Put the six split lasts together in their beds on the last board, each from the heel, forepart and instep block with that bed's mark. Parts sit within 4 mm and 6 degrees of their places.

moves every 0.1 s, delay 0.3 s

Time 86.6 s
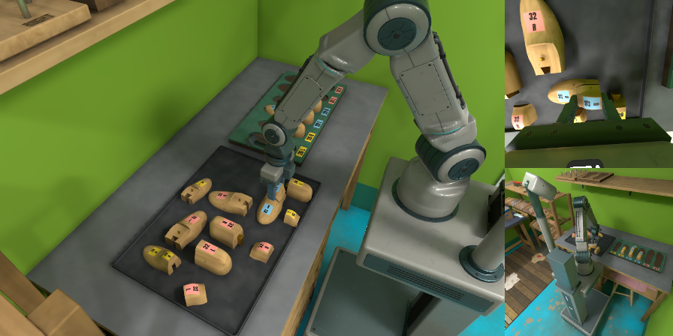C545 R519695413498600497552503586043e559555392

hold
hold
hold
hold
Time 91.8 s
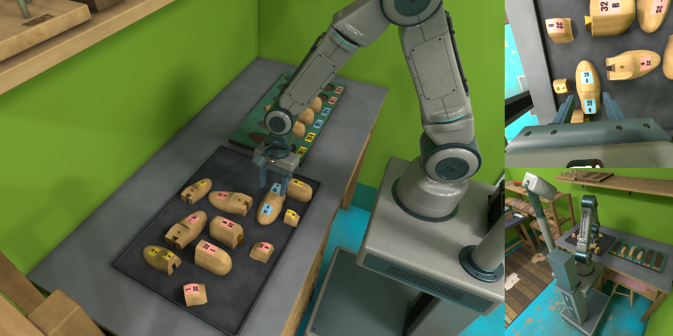C545 R515688409496599487414503551053e568550408

hold
R499506499500500500521
R498513498499500500500
R498522497
R498526497
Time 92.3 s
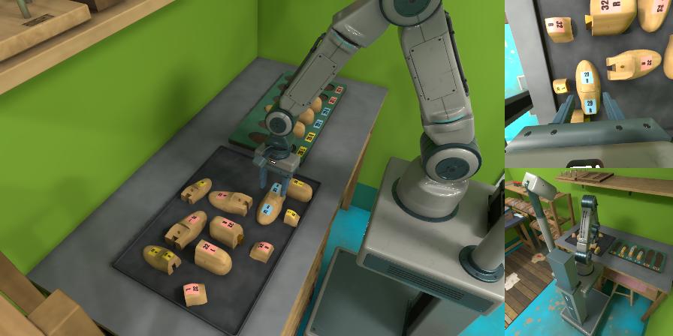C545 R516688409496599488414503552053e568550408

R498525496
R498520497
R499514499
R500509500
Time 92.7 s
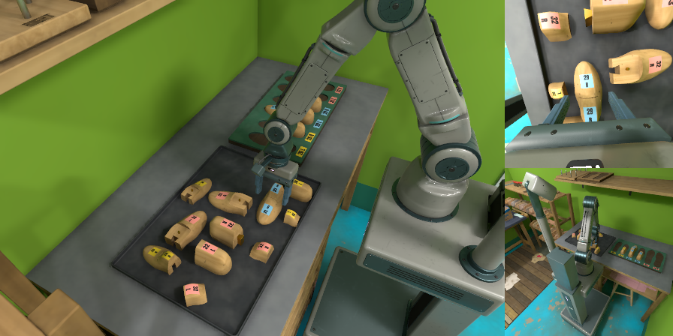C545 R515696408496599487414504552074e562555411

R500505500
R500504499
hold
hold
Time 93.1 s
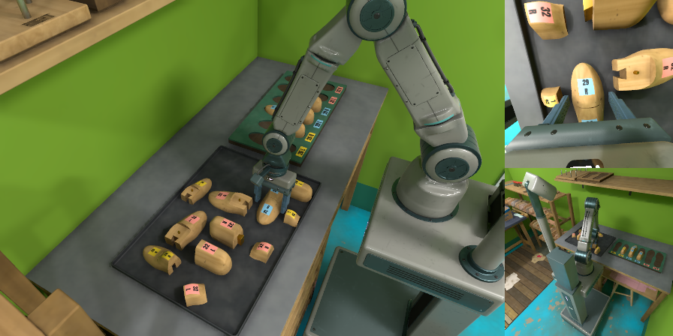C545 R514703408496599487414504552074e556559412

hold
R500500500500500500485
hold
hold
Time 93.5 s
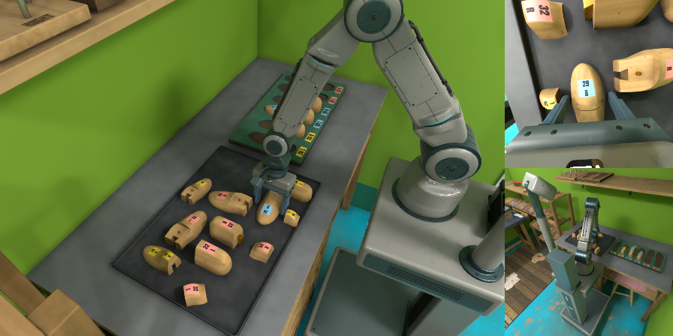C545 R514704407496599487414504552074e555559412

hold
hold
R500500501500500500496
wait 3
R500492500
R501483500
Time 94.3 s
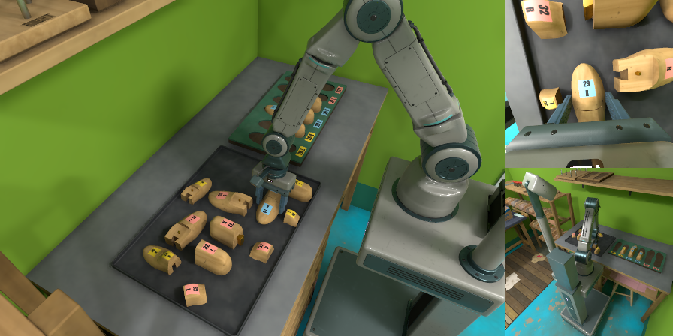C545 R514704407496599487414504552062e555559412

R501470502500501500500
R501460506500502500500
R503457518500506500500
R505460531500510500500
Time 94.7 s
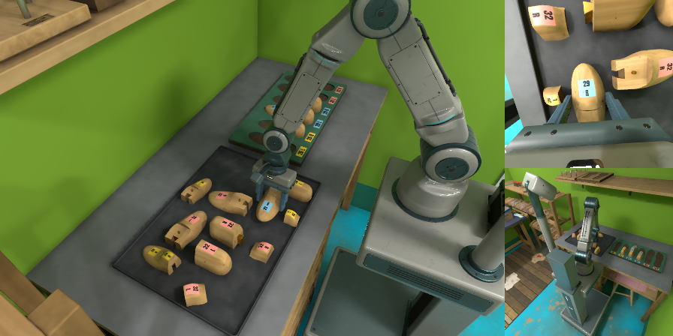C545 R514699407496599487415504552062e558557412

R507470545500515500500
R508479553500518500500
R509489556500519500500e508498510
R509494557500519500500
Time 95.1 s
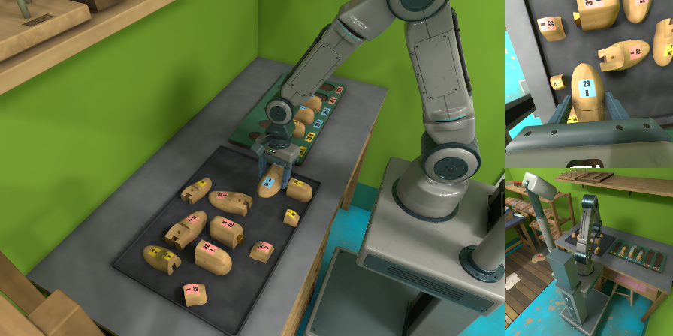C545 R516682417494599487421503561062e571549410

R508497558500519500500
R508498561500519499500
R509499561501519499500
R509499560501520500500
